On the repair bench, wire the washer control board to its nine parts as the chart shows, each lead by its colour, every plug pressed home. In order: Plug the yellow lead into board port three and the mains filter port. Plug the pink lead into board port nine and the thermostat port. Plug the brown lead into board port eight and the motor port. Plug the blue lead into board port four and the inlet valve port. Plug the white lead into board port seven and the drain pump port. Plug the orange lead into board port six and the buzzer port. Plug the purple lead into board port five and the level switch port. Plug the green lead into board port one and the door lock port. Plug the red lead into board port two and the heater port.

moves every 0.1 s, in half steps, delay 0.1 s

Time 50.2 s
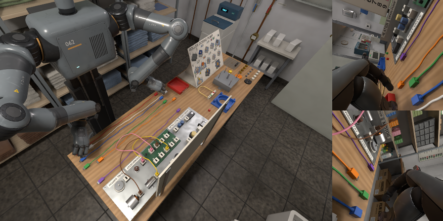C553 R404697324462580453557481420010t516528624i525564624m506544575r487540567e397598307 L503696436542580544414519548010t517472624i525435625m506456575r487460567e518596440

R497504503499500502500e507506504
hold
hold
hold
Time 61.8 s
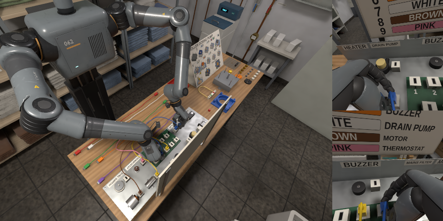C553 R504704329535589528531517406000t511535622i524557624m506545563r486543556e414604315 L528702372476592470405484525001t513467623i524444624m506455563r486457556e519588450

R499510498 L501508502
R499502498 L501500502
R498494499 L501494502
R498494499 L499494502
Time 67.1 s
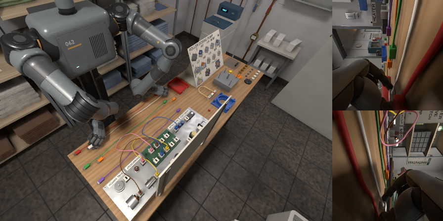C553 R409712343445559440559476423009t514529623i525565625m506544574r487540567e430620337 L509712450553559562416524549009t516472623i525435625m506457574r487460566e512616434

Rt503504501i500494500 Lt501496501i500505500
Rt502505500i499494500 Lt501496500i500506500
Rt502507500i499494500 L502500499t501494500i500506500
Rt503503499i500498499 Lt501496500
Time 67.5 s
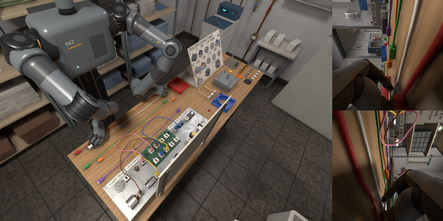C553 R409712343445559441558476422005t514531624i525560625m506544574r487540567e430620337 L509712450552559562416524549005t516469624i525439625m506457574r487460566e512616434

Rt503508498i499492497r500500499 Lt501495499i500505498
Rt504514496i499487495m500500497r500500497 Lt501491497i499508496m500500497r500500498
Rt504518495i499484494 Lt501490496i499509496r500500497
Rm500500497r500500497 Lt501494498i499505498m500500497r500500497
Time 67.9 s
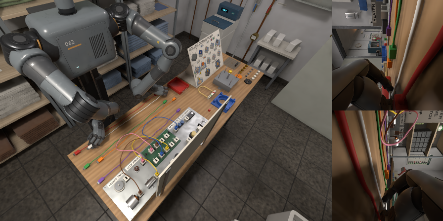C553 R409713343445559441558476422002t514532624i524558625m506544574r487541565e430621337 L509712450553559561416524549003t516468624i525441625m506457574r487460566e512616434

Rm500500497r500500497 Lm500500497r500500497
Rm500500497r500500497 Lt502495499m500500497r500500497
Rm500500497r500500497 Lm500500497r500500497
hold
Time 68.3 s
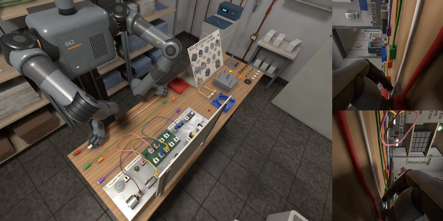C553 R409713343445559440558476423001t513533624i524558625m506544569r487541561e430621337 L510712450553559562416524549003t516468623i525441625m506456569r487459561e512616434

R499500498t505518494i498483493m500500497r500501497 L499498498t502493499i499507498m500500498r500499498
R506488500503500495500t505523492i498479491m500500497 L501490491497500503500t502491498i499509497m500500497r500499498
R517472501508500491500t506523492i498478490m500500497r500501498 L505476482492500507500r500499498
R530446503515500487500m500501498r500501499 L512456469483500513500t502490498i499510497m500499498r500499498
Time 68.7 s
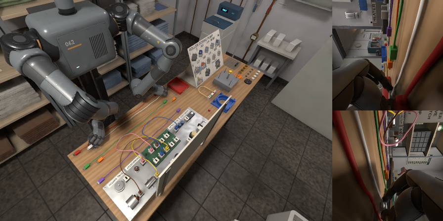C553 R410712343446560441558476422000t512534623i524558625m506544566r487541558e430620337 L510711449552560561416524549002t516468624i525441625m506456567r487459559e513615434

R541424504519502482500r500501499e516398478 L516438462479498519500m500499498
R547414504523502478500m500501499e509378474 L516428457475498520500t502489497i499511496r500499499
R547410504522500477500 L518426455473500521500t503487496i499513495
R549410504522500477500 L520426450472500523500t502491497i499510496
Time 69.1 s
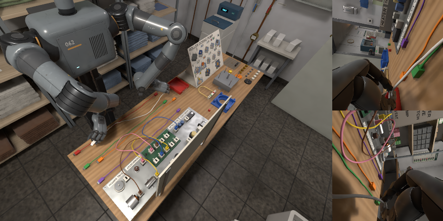C553 R419697344455574451555479419000t511535623i524557625m506545564r486542557e432599332 L513699441543575551413520544002t515467624i525441625m506455564r486458557e517594439

R551418503524502476500 L521432445472498523500t503490497i499511496
R561438502524502476500 L526448436472498523500t503487496i499512495
R576458502524500476500 L534468425473500523500t503490497i499509497e489446572
R589476502524500476500 L539482417473500523500t503489497i499510496e495484579
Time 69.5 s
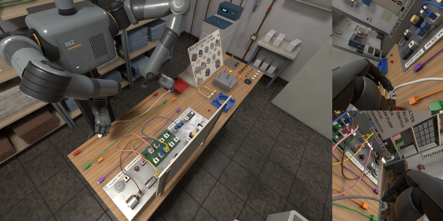C553 R431680345470589466551485415000t511535623i524557625m506545564r486543557e424576324 L517685428528590533409514540002t515467624i525442625m506455564r486457557e516570453

R597488502524502476500 L545490413472500523500t504487496i499512495e498510576
R599494503524502476500 L547496415472498523500t504485495i499515494e499514546
R599498501524500476500 L545496413471498521500t504483495i499516494e500508515
R596500500526500475500 L542494410469500522500t504482494i499518493e502506499
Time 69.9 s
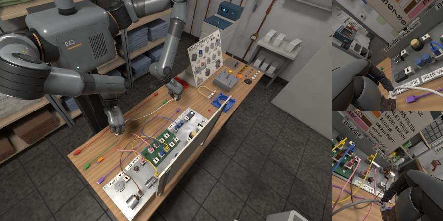C553 R453677347487598483548492413000t511535623i524557625m506545564r486543557e417571320 L526683409512598514407506538002t515467623i525442625m506455564r486457557e516569467

R596500500525500473500 L540494411472500523500t504480493i498520491
R594500501525500473500 L542496412472500523500
R594500501526500475500 L544498411470500524500t505480493
R597498502524502476500 L542502412472498523500t506480493
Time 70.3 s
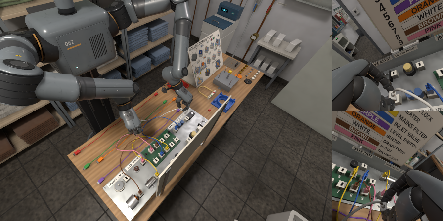C553 R475677348505600502547500412000t511535623i524557625m506545564r486543557e414573317 L534681388495600492407498537001t514466623i524442625m506455564r486457557e516571465

R597500502523502474500 L540504412472498523500
R590508502525500473500 L538508413472500523500
R578518501526500475500 L535512416472500523500
R553544503522502477500 L528524433473498521500e511578488
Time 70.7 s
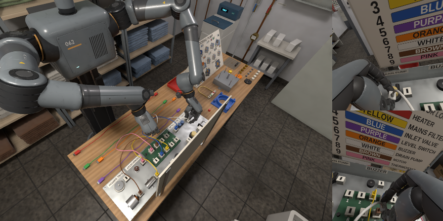C553 R499677349525594523548509412000t511535623i524557625m506545564r486543557e415582316 L544681366475592469408488538001t514466623i524442625m506455564r486457557e519579454

R530568503521502479500 L518538455476498518500
R512574507516500483500 L509554481481498514500
R500570506511500488500 L501558496485498511500
R491554505506500494500 L494552502t507480493
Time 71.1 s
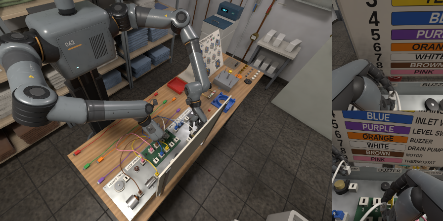C553 R506690350538586535549514414000t511535623i524557625m506545564r486543557e415596315 L547689356465582455410484540001t514466623i524442625m506455564r486457557e520599458

R490536501 L493540504497500503500
R491522499501502498500 L494526502t507483495i498517493
R494516500 L496518501t506489497i499511496r500500499
L500510500t506491498i499509497
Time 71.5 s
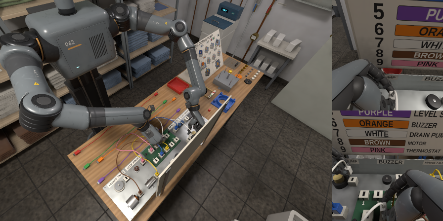C553 R504696351540584537549515414000t511535623i524557625m506545564r486542556e415599315 L547696356464580453410483540001t515467623i524442625m506455564r486457557e519606459

R498506501
hold
Lt503490497
hold
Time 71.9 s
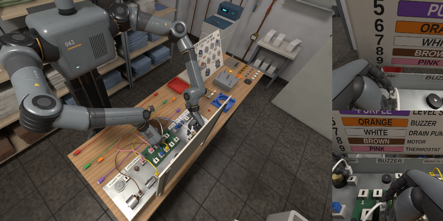C553 R504697351540584536548514414000t511535623i524557625m506545564r486542556e415600315 L547697356463580453410483540003t518468624i525441625m506455564r486457556e519607459

hold
R500504500506508505500 L499504498500504500500
R500506500511516509500 L501508498498510501500
R500508500511518509500 L502514499498512499500
